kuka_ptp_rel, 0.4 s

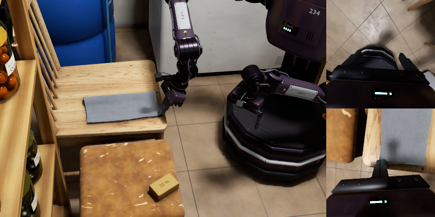R joints 88 51 -102 98 -72 -28 169, 551 -299 484, 34 -24 -91, -56 -83 1, 0. L joints 8 -5 -43 106 4 -115 40, 372 -46 462, 0 0 -100, 0 -100 0, 110. Torso joints 329. Camera 1468 343 1586, -59 -41 -70, -60 80 3

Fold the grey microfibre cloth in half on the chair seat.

R: PTP_REL {A1 -0.06, A2 -0.15, A3 -0.15, A4 0.01, A5 0.12, A6 -0.09, A7 0.16}
